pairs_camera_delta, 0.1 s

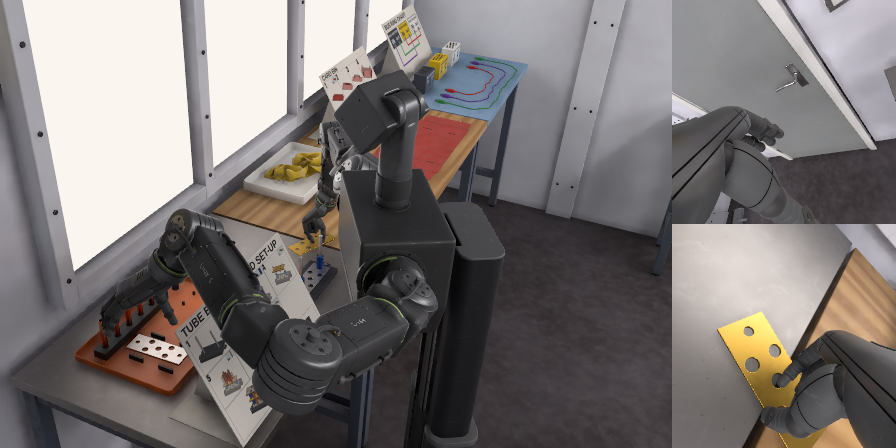R -57 47 2181, 22 89 39, -86 -1 51, 13, tips 13 21 104, 12 58 106, 6 36 62, -9 34 56, -18 33 50. L -319 160 1174, -4 85 53, 99 -3 12, 81, tips 13 10 103, 18 -89 104, 3 -90 105, -11 -90 102, -24 -88 86. Base. Camera 2071, 4 -85 -53

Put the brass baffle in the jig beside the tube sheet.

R: position x=+2 y=+0 z=+4 rotation rx=+0.3 ry=-0.4 rz=-0.7 grip=+1 thumb thumb_x=+0 thumb_y=+0 thumb_z=+0 index index_x=-1 index_y=+2 index_z=+0 middle middle_x=+0 middle_y=+1 middle_z=+0 ring ring_x=+0 ring_y=+0 ring_z=+0 little little_x=+0 little_y=+0 little_z=+0 | L: position x=+0 y=+0 z=+1 | base forward=+0 left=+0 turn_left=+0.0
